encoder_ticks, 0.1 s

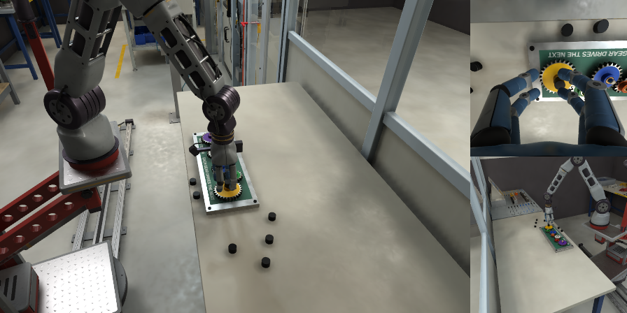R joints 44 26 119 0 34 -121, 612 -325 934, 0 0 -100, 21 98 0, 29, tips 19 -22 147, 18 22 147, -18 23 147, -18 -23 146. Torso joints 430. Base. Camera 358 -970 1548, 33 73 -60, 91 -41 0
2546,2346,3407,2047,2437,668,29,19,-22,147,18,22,147,-18,23,147,-18,-23,146,430,0,0,2048

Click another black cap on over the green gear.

2593,2375,3337,2047,2478,621,29,19,-22,147,18,23,147,-18,22,147,-18,-23,146,430,0,0,2048
